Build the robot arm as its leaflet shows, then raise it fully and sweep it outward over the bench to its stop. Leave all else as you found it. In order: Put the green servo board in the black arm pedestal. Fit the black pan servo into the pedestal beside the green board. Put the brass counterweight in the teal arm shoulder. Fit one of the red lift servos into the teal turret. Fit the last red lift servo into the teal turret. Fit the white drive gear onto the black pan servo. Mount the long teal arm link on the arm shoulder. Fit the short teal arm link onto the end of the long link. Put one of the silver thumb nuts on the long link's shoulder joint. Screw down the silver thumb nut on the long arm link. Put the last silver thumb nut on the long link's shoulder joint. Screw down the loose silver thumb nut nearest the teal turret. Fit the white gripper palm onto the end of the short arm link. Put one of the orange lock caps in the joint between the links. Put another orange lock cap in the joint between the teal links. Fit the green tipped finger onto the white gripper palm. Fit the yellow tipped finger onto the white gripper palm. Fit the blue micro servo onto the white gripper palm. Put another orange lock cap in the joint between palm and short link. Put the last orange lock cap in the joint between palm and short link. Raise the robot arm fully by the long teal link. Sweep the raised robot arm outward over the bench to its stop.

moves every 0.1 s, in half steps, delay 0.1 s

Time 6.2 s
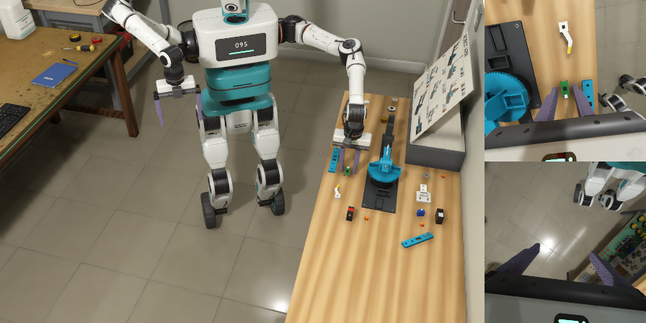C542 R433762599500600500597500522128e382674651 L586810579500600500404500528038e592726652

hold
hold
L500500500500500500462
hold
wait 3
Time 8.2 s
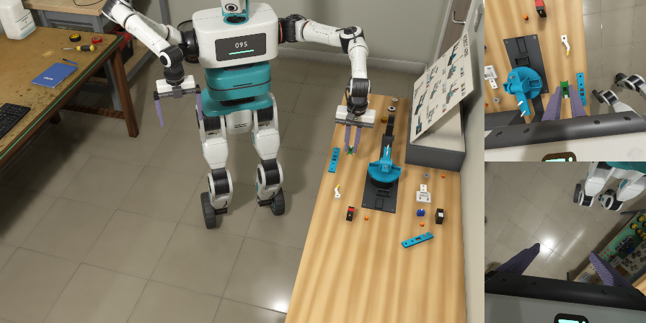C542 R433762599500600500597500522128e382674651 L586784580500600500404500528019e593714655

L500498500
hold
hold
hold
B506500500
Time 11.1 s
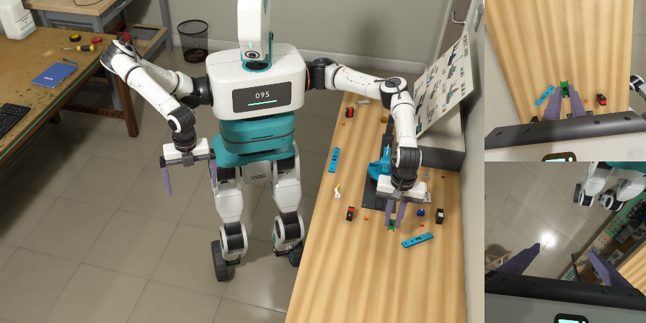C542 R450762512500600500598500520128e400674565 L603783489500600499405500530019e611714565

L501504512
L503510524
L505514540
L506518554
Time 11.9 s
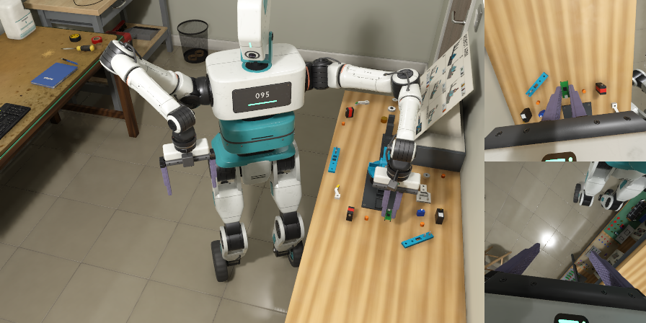C542 R450762512500600500598500520128e400674565 L605790507500600499405501530019e625715580

L509542596
L506542588502500500500e532514569
L504538574
L505532558
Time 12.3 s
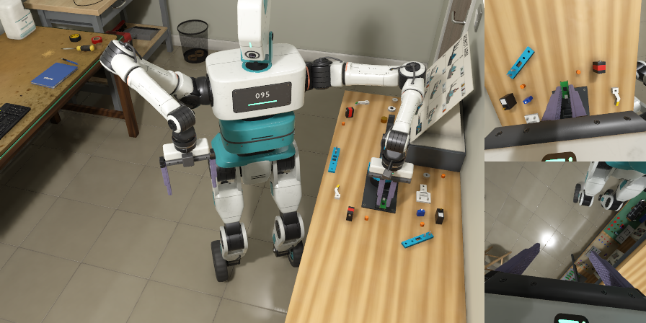C542 R450762512500600500598500520128e400675565 L606799527500600499404500529019e634719597

L505528540
L502526522
L501520508
L502512502
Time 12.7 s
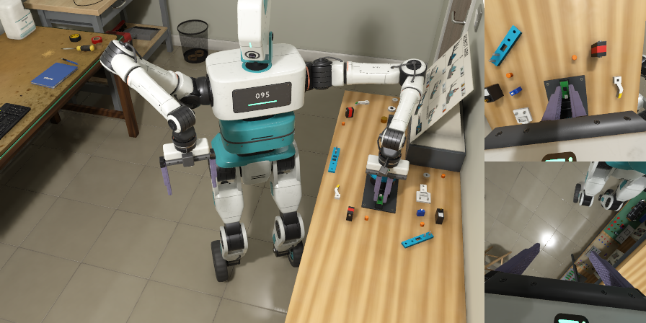C542 R450761512500600500598500520128e400675565 L607805537500600500404500529019e636722604

hold
hold
L500500500
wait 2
L500502502
L500504502
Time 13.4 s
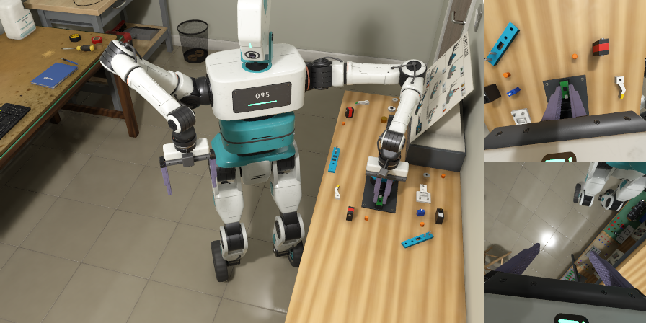C542 R450762512500600500598500520128e400675565 L607807537500600500404500529019e636722604

L500508502
L500512500
L500512500
L502510500
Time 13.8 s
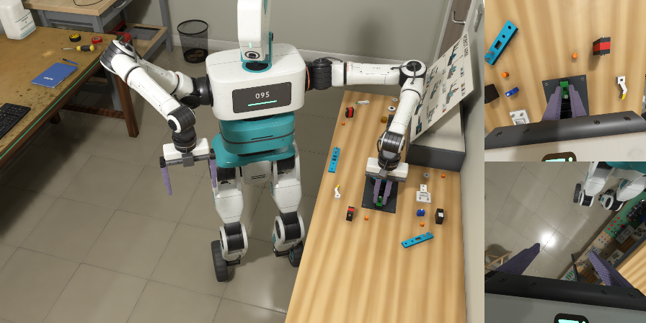C542 R450761512500600500598500520128e400675565 L607808537500600500404500529019e636723604

L502510500
L502512500
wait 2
L502506500
L502500500
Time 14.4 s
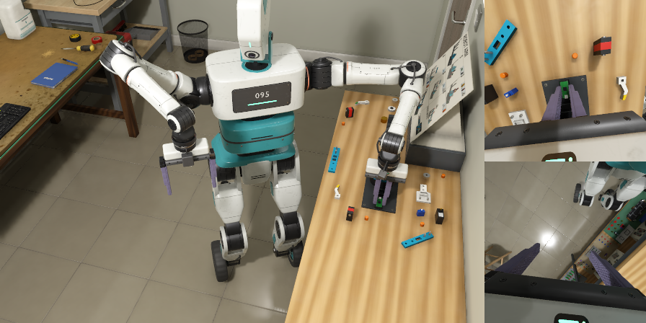C542 R450762513500600500598500520128e400674565 L607809537500600500404500529019e636723604

L502498500
L502496500
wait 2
L502496500500500500539
hold
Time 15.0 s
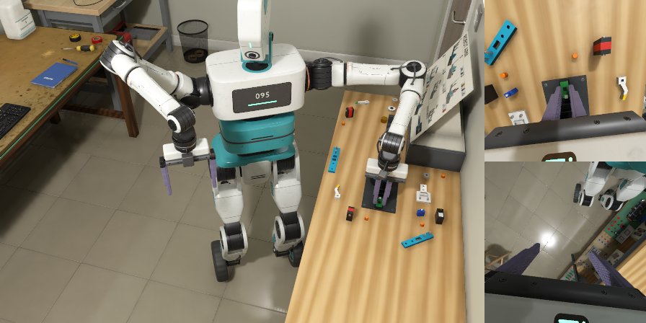C542 R450761512500600500598500520128e400675565 L607809537500600500404500529019e636723604

hold
hold
hold
hold
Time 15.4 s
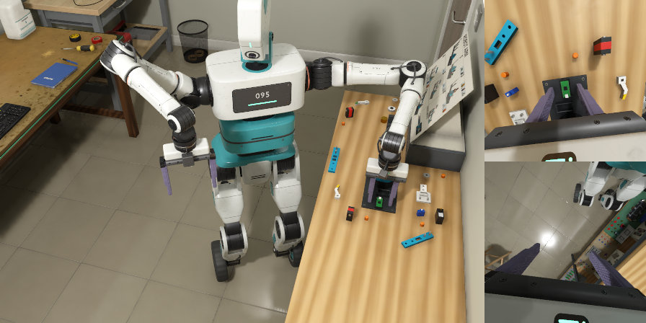C542 R450761512500600500598500520128e400674565 L608808537500600500404500529058e636723604

L500494500
L502482498
L513474492500510500500
L533472486500530500500
L554472478500552500500
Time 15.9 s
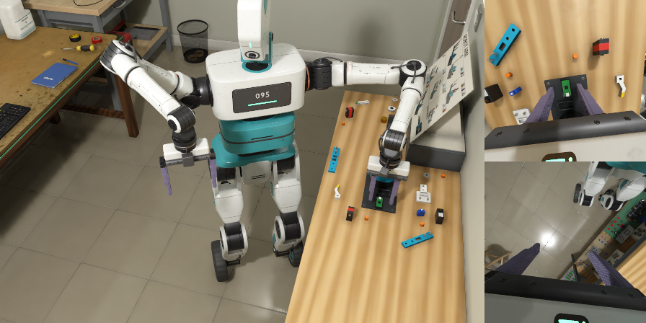C542 R450762512500600500598500520128e400675565 L609805536500600500405500532058e636722605

L573472470500572500500e497490492
L586472462500584500500e494486485
L592472457500588500500
L594474455500588498500
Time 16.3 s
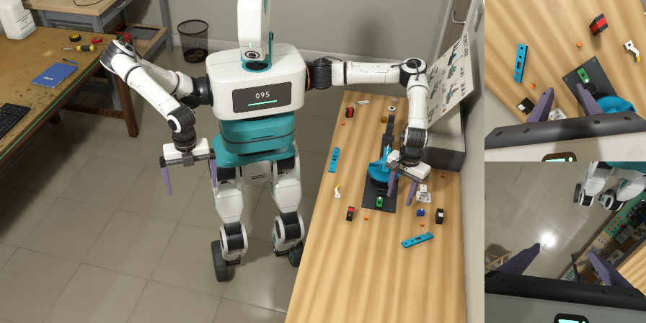C542 R450762512500600500598500520128e400675565 L624799530499600500432500573058e636720604

L594474457498588498500
L584478464500582498500
L571488470500572498500
L552500478500552498500
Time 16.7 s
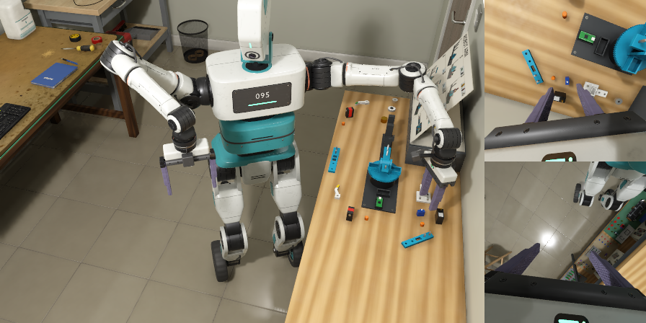C542 R450761512500600500598500520128e400675565 L644793522499600500490500599058e634720596

L537512486500528498500
L523516491500512498500
L511514495
L504510500
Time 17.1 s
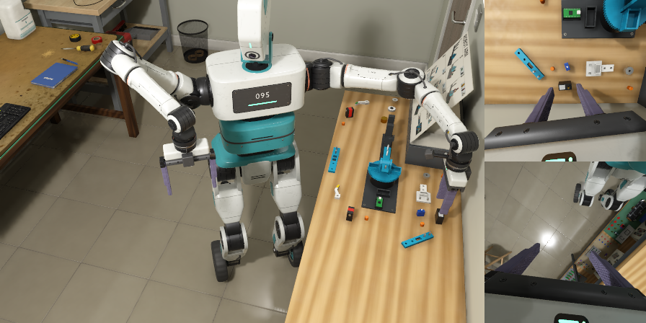C542 R450761512500600500598500520128e400675565 L652795518499600501516500599058e631722590

hold
L500502500
hold
hold
L500512500500504500500
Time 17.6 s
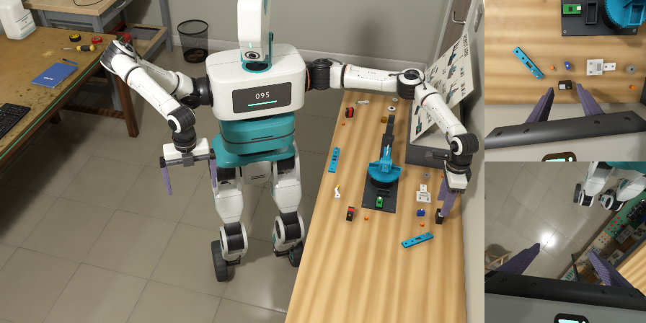C542 R450762512500600500598500520128e400675565 L653796518499600500516500599058e631722590

L498524500500508500500
L498532500500508498500
L498534500498506498500
L498532502
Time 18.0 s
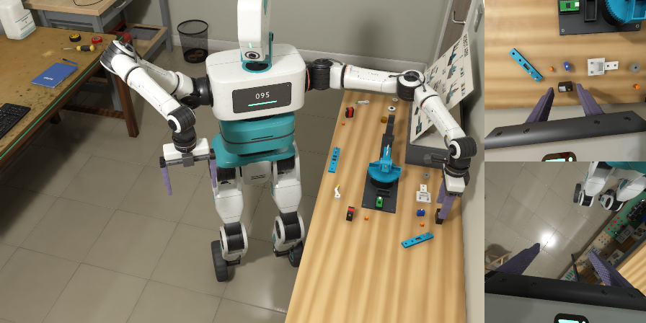C542 R450762512500600500598500520128e400675565 L652800518500600500520500598058e631724590

L498526502
L500516500
L500508498
L500504498
